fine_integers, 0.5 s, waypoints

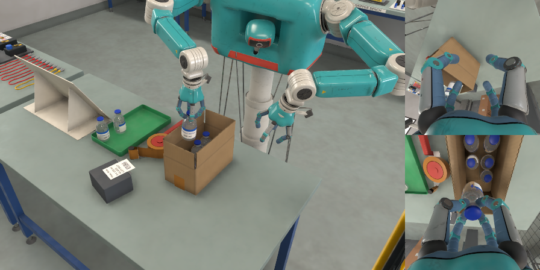R 491 -35 280, -1 -8 -100, 74 67 -6, 19, tips 0 -16 122, 17 0 123, 0 16 122, -15 0 122. L 423 230 281, -1 -35 -94, 2 94 -35, 66, tips 0 40 123, 39 0 123, 0 -39 123, -39 0 123. Base. Camera 1299 558 969, -66 -44 -61, -56 83 1
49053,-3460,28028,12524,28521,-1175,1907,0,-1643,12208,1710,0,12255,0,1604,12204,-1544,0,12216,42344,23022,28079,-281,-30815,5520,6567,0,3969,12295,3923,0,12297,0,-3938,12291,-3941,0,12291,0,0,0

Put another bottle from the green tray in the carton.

48707,-4464,15745,12519,28503,-1157,427,0,1414,9845,-2439,200,8357,-100,-2396,8603,2357,200,8616,42341,23018,28087,-283,-30819,5519,6612,0,3932,12303,4002,0,12276,0,-3972,12296,-3975,0,12296,-8,-3,0
